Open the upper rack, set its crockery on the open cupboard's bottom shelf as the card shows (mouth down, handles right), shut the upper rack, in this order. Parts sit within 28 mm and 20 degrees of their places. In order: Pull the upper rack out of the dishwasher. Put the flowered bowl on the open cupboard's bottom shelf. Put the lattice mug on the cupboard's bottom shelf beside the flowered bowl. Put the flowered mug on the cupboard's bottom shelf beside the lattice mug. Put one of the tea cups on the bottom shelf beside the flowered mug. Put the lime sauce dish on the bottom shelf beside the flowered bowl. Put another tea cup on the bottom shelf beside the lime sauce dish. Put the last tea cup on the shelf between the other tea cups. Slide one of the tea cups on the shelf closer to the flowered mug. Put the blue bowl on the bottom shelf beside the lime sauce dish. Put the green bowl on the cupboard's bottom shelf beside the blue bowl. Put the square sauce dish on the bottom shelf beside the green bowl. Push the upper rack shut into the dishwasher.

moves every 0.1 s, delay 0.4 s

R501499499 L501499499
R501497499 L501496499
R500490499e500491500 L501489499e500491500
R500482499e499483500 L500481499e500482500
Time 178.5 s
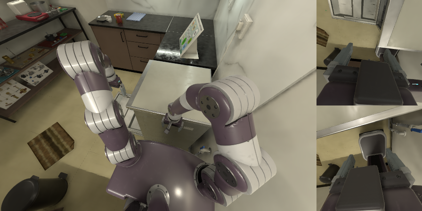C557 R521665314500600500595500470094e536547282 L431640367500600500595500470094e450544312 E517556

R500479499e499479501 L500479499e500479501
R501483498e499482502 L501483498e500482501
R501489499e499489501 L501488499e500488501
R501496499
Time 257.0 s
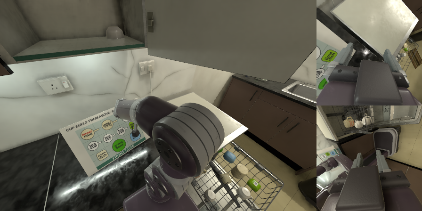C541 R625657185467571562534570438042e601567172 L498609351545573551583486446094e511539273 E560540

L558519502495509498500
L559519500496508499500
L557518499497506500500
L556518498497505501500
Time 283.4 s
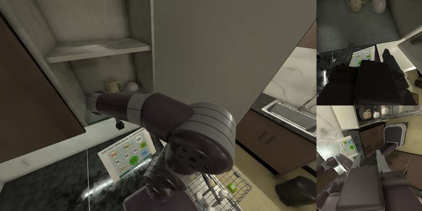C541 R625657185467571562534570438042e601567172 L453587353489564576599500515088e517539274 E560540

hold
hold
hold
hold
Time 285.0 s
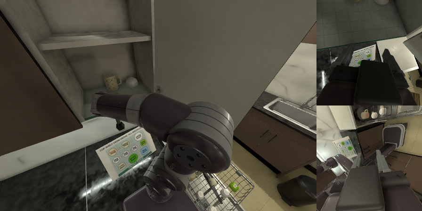C541 R625659185467571562534570438042e602568172 L453589354489564576599500515088e517539274 E560540

R500519500e500519500 L499519501e500520500
R499519501e500520500 L499519500e501520500
R499519501e500520500 L499520500e500520500
R500520501e500520500 L499521501e500520500
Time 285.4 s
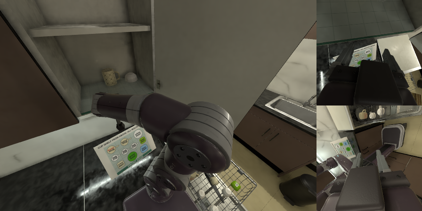C541 R625659185467571562534570438042e602568172 L454589354489564576599500515088e517539274 E560540

R500520501e500521500 L499520501e500520499
R499519501e500520500 L500520501e500520499
R499518500e499519500 L500519501e500520499
R500518500e499520500 L499519501e500520500
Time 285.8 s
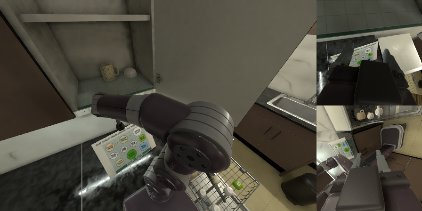C541 R625659185467571562534570438042e602568172 L453589354489564576599500515088e517539274 E560540

R500519501e500520500 L499520501e500520500
R499519501e500519500 L499520501e500520500
R499518501e499519500 L499518501e501520499
R499516500e498518501 L499516501e501521499
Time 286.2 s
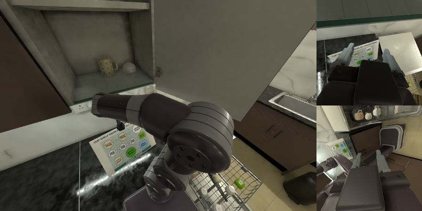C541 R625659185467571562534570438042e602568172 L454589354489564576599500515088e517539274 E560540

R500511500e498514501 L500512501e501518499
R500505501e499508501 L500507500e501510499
hold
L499501501
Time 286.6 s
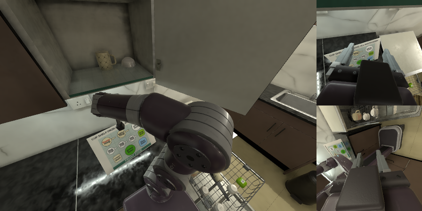C541 R625659185467571562534570438042e602568172 L453589354489564576599500515088e517539274 E560540

hold
hold
hold
B507504500
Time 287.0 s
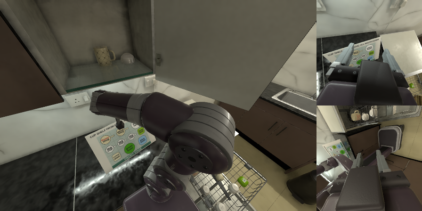C541 R625657185467571562534570438042e601567172 L454587354489564576599500515088e517539274 E560540

B519512500
R501500504 B529518500
B531519500
B525515500
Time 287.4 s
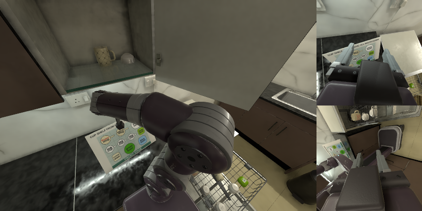C541 R625657185467571562534570438042e601567172 L454587354489564576599500515088e517539274 E560540

B512507500
hold
hold
hold
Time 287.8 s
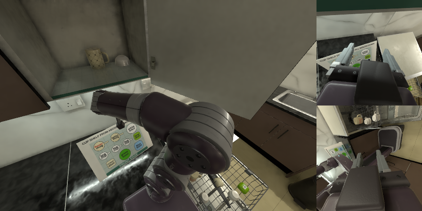C541 R625657185467571562534570438042e600567170 L454588354489564576599500515088e515539271 E560540

hold
hold
hold
hold
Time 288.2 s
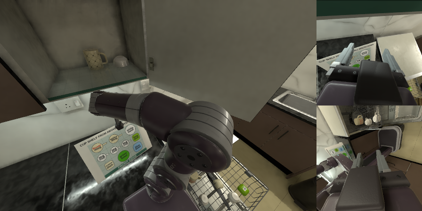C540 R625657185467571562535571438042e602567174 L453587354489564576599499515088e518539276 E560540

hold
hold
L507507512502502498506
L517516525504505495500
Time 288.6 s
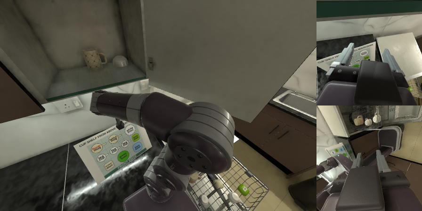C541 R625657184467571562534570438042e601567172 L453588353489564576599500515088e517539273 E560540

L526522533506507492500
L533525538507508491500
L539525538507507490500
L544524535506506490500
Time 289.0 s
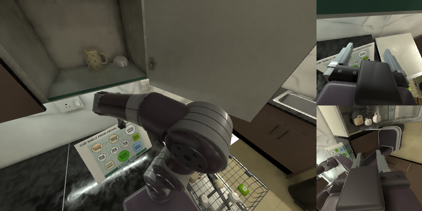C541 R625657185467571562534570438042e601567173 L456590357492563578599497512094e516539274 E560540

L548523529505505490500
L550522524504504490500
L553522519502503490500
L555522514500502490500
